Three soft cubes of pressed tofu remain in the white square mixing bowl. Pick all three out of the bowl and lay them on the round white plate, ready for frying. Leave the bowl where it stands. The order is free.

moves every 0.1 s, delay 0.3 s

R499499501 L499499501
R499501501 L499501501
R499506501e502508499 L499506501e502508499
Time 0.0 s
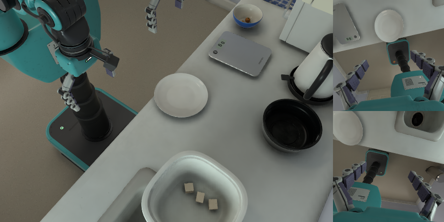C559 R448648353500600500440500420116e378530404 L494645414499600500440500420116e429529475

R499514501e501517499 L499514501e501517499
R499523501e502525499 L499523501e502525499
R499530501e504528497 L499530501e504528497
R499531501e505528496 L499531501e505528496
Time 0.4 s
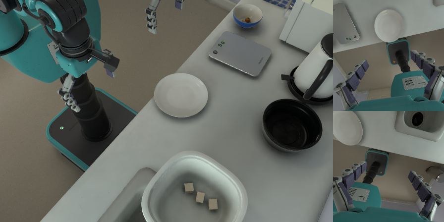C559 R448650353500600500440500420116e378530404 L494646414499600500440500420116e429530475

R499529500e504528497 L499529500e504527497
R499525500e502527499 L499525500e502527498
R499524501e501527499 L499524501e501527499
R499524501e501527499 L499524501e501527499
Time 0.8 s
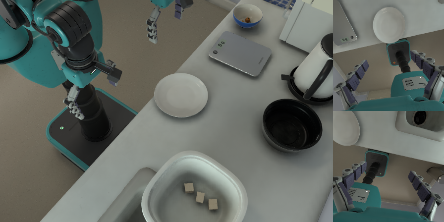C559 R448660353500600500440500420116e379539404 L494656414499600500440500420116e430538475

R499525501e501527499 L499525501e501527499
R500524501e501527499 L500525501e501527499
R500521500e499526501 L499521500e499527501
R499514501e497521502 L499514501e498521502
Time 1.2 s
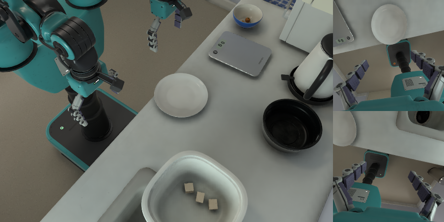C559 R447669353500600500440500420116e379548404 L494665414499600500440500420116e430547474

R499506501
L499500501
hold
hold
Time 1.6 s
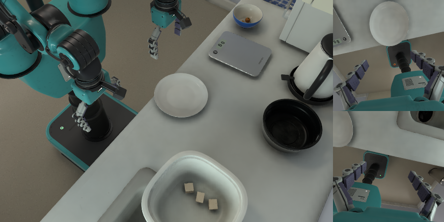C559 R448676353500600500440500420116e378556404 L494672414499600500440500420116e429556475

hold
hold
R507499495500500500460 L500499506
R517500488500499500460 L503499512
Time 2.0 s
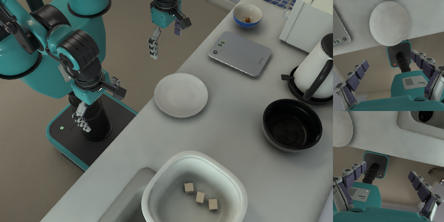C559 R448676353500600500440500420116e378557404 L494672414499600500440500420116e429557475

R533502477500497499460 L507499522
R544503469500494499460 L511499531
R553503463499492498460 L514499539
R556503460499490498472 L515499545
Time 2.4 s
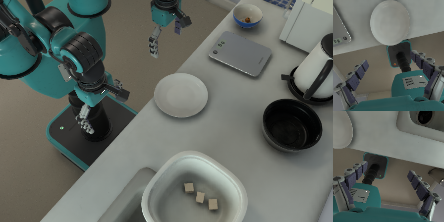C559 R451676351500600500440500420105e380558403 L495672416499600500440500420116e429557476

R557504459499489498500 L516499549
R557506459499489498500 L516499550
R557507459498488497500 L516499546
R558509459498488497500 L514499541
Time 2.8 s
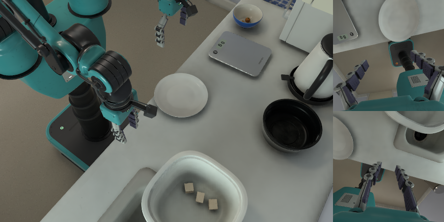C559 R468678338501600500448501414044e393563393 L500672429499600500440499420116e427556479

R557510459498488497500 L510498532
R557513459498488497500 L507498524
R555518460498489497500 L503498514
R554523462499490497500
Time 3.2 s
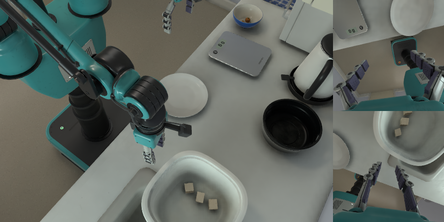C559 R488681324503600500460501408044e407573383 L505672444499600499440499420116e426556482

R548531466499492498500 L499499502
R541537471499493498500
R529537480 L499499500
R517531489
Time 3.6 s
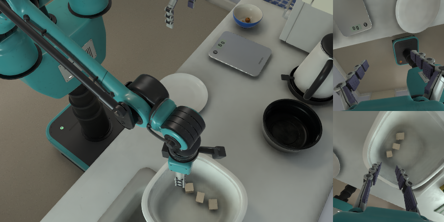C559 R506687310505600499472501404044e420589372 L507672448499600500440499420116e425556482

R507519496
hold
hold
hold
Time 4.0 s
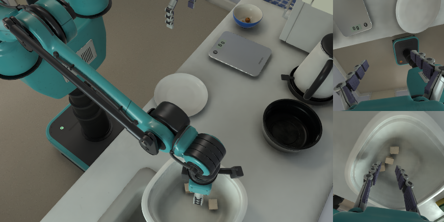C559 R516700303506600499477501403044e429607366 L507672448499600500440500420116e425556482

hold
hold
hold
R498497501 L498497501
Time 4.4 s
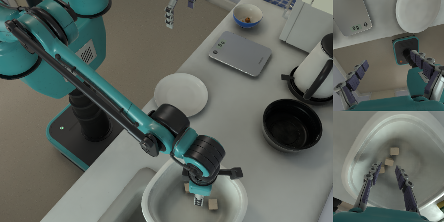C559 R516701303507600499477500403044e430608365 L507672448499600500440500420116e425556482

R498496501
hold
hold
hold
R500506500500501500500
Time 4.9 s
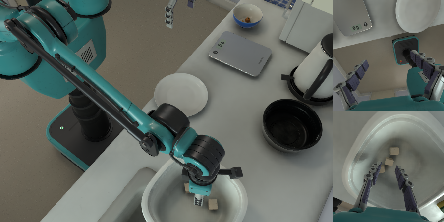C559 R516701303507600499477500403044e430608365 L507672448499600500440500420116e425556482

R501513500500502500500
R502520500500503500500
R503522500
R502523500500502500500
R501522500
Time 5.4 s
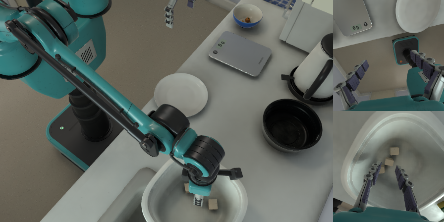C559 R516702303507600499476500403044e430609365 L507672448499600500440500420116e425556483

R500518500
R500513500
R500508500
R499503500
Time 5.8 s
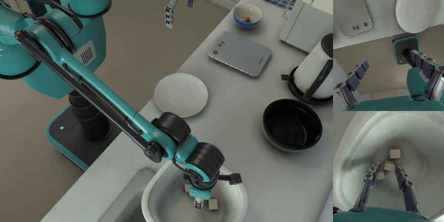C559 R517710303506600499474500404044e432614364 L507672448499600500440500420116e425556483

hold
hold
R499498500499500500480
hold
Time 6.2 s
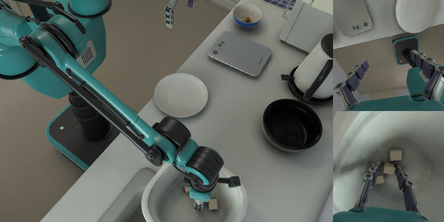C559 R517714303506600499473500404044e433617364 L507672448499600500440500420116e425556483

hold
hold
hold
hold
hold
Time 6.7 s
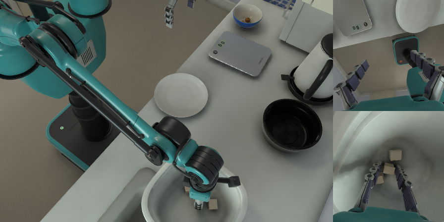C559 R517714303506600498473500404033e433617364 L507672448499600500440500420116e425556483

hold
R499488501
R499476501
R499460501
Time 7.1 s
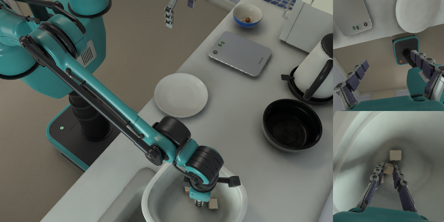C559 R517714303506600498473499404024e433617364 L507672448499600500440500420116e425556483

R499452501
R499453500
R499461500
R499475500
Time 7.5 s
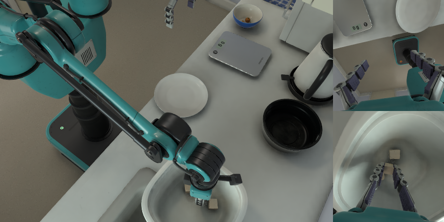C559 R517709303506600498473499404024e432613365 L507672448499600500440500420116e425556483

hold
hold
hold
hold
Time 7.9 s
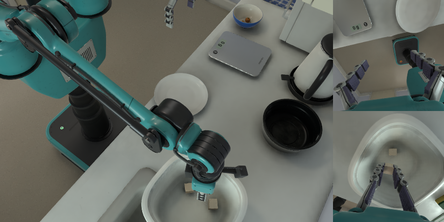C559 R517695303506600498473499404024e430607366 L507672448499600500440500420116e425556483

hold
hold
hold
hold
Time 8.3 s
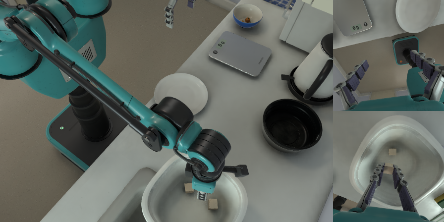C559 R517694303506600498473499404024e430607366 L507672448499600500440500420116e425556483

hold
hold
hold
R498490504
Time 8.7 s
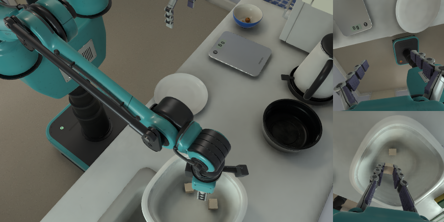C559 R517694303506600498473499404024e430607366 L507672448499600500440500420116e425556483

R498481510
R498473524500502500500
R497471539500504500500
R496475554500506500500
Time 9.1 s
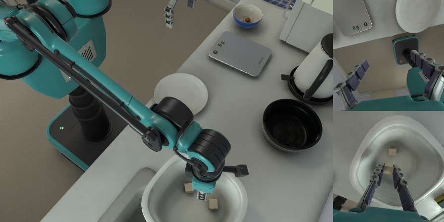C559 R517694303506600498473499404024e429607366 L507672448499600500440500420116e425556483

R496481562500507500500
R495488566501507500500
R496493567501508500500
R495497567501508500500
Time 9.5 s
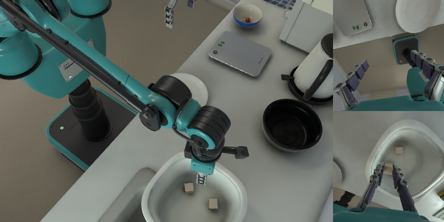C559 R517686313506600497470499405024e427596373 L507672448499600500440500420116e425556483

R495501568501509500500
R495504568501509500500
R495508567501509500500
R496511566500509500500
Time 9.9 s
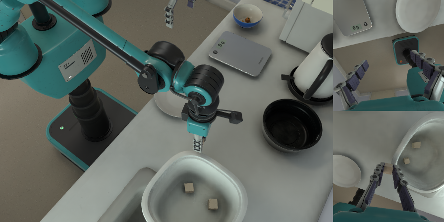C559 R516683336507600497462500408024e423585384 L507672448499600500440500420116e425556482

R496515565500509500500
R496518564501508500500
R495523562501508501500
R495529559501507501500
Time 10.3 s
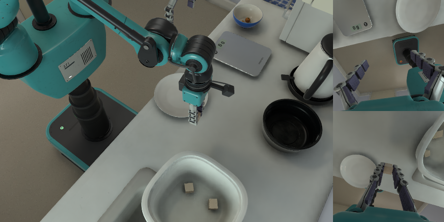C559 R515686358506600496452500412024e421579393 L507672448499600500440500420116e425556482

R495535554501506500500
R496542544501504500500
R497546533501503500500
R498542519
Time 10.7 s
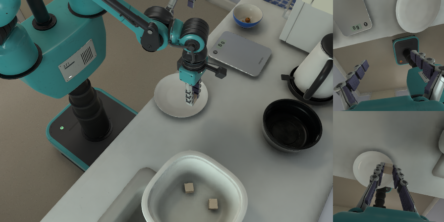C559 R515694379506600495444499417024e423579401 L507672448499600500440500420116e425556482

R498533509
R498522502
R498514500
R498507500
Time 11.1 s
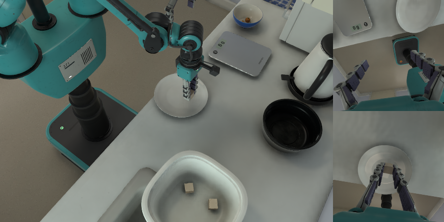C559 R514709392506600496440500420024e430585405 L507672449499600500440500420116e425556482

R499502500500500500518
hold
hold
hold
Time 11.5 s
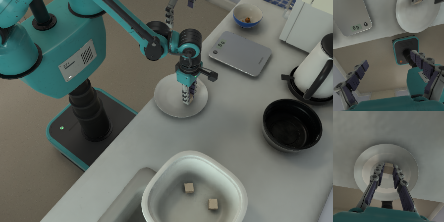C559 R514715393505600496440500420024e433588405 L507672448499600500440500420116e425556482

hold
hold
R499489500
R499478498
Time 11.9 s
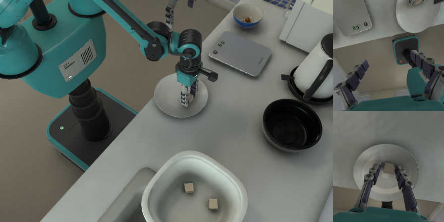C559 R514716393505600496440500420042e433589405 L507672449499600500440500420116e425556482

R499464491500498499500
R498456481500497499500
R499454467500494498500
R500457455500492498500
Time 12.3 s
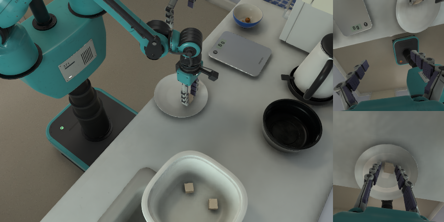C559 R514713393505600496440500420042e432587405 L507672448499600500440500420116e425556482

R501462446500490498500
R501467441500489498500
R501471438499488497500
R501475437499487496500
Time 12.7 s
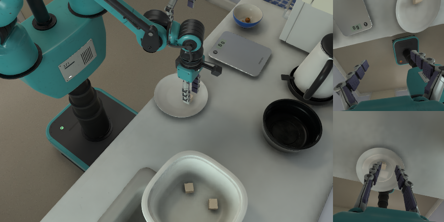C559 R514699384507600496445501417042e425580402 L507672449499600500440499420116e425556482

R501478436499487496500
R502481435499486497500
R503484434498486497500
R503487434498486496500
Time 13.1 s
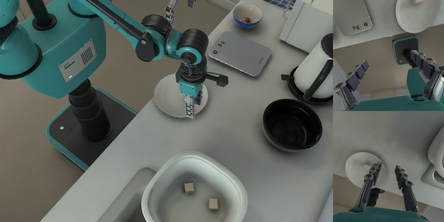C559 R515689364510599497457502410042e421578395 L507672448499600500440500420116e425556482

R503490434498487496500
R503494434498487496500
R505499434498487497500
R506504434498488497500
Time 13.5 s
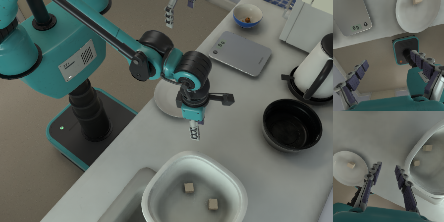C559 R516684342514599498472502404042e420581386 L507672448499600500440500420116e425556482

R508512436498489497500
R509521440498490497500
R510531450498492497500
R510538462
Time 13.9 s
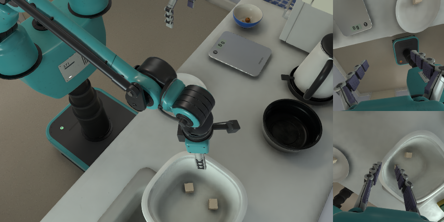C559 R517683320517599499487502401042e422588376 L507672448499600500440500420116e425556482

R509537477499498498500
R506530489
R503518496
hold
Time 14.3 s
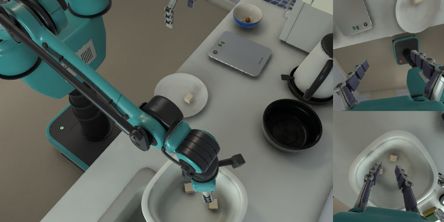C559 R521693301520598500497501400042e427603365 L507672448499600500440500420116e425556483

hold
hold
hold
R501505501
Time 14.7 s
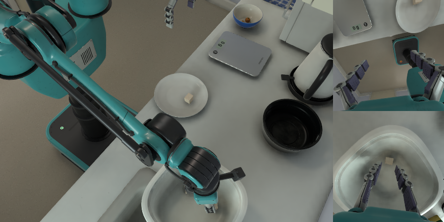C559 R522701298521598500498500400042e429610363 L507672448499600500440500420116e424556483

R503512501
R504519501
R505522500
R504522500
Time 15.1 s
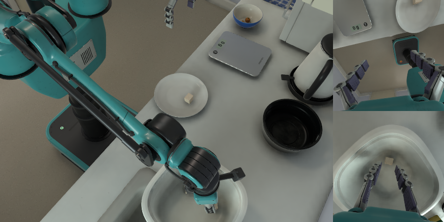C559 R522701298521598499498500400042e429611363 L507672448499600500440500420116e425556483

R504521500
R503517501
R502513501
hold
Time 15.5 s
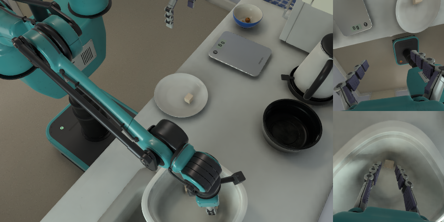C559 R524709298521598500498500400042e431616362 L507672448499600500440500420116e425556483

R500502500
hold
R499499500500500500482
hold
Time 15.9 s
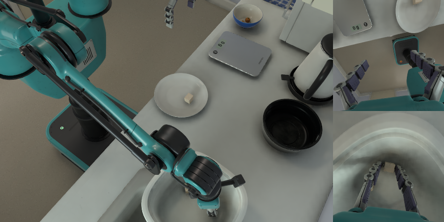C559 R525714298521598500498500400042e432621361 L507672448499600500440500420116e425556483

hold
hold
hold
hold
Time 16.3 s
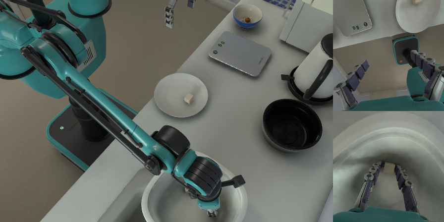C559 R526715298521598500498500400041e432621361 L507672448499600500440500420116e425556483

hold
hold
R499487501
R499476501
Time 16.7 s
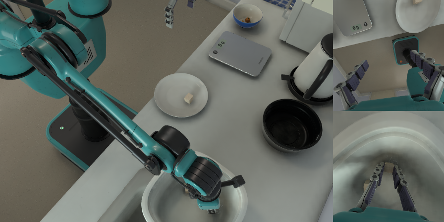C559 R525715298521598500498500400025e432621361 L507672448499600500440500420116e425556483

R499460501
R499451501
R499453500
R499461500
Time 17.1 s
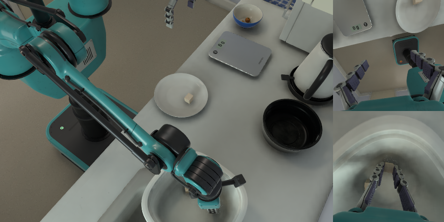C559 R526712298521598500498500400024e432619361 L507672448499600500440500420116e425556483

R499476500
hold
R499495501
hold
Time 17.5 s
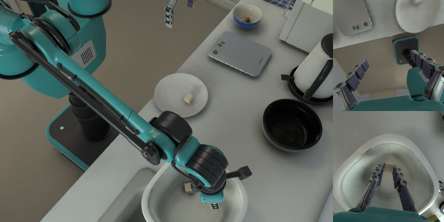C559 R525697298521598500498500400024e430613363 L507672448499600500440500420116e425556483

hold
hold
hold
hold
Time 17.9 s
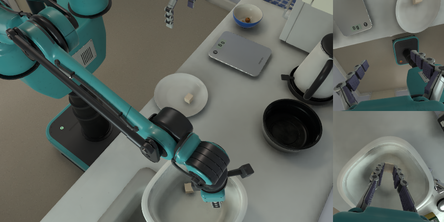C559 R526695298521598500498500400024e430611363 L507672448499600500440500420116e425556483

hold
hold
hold
hold
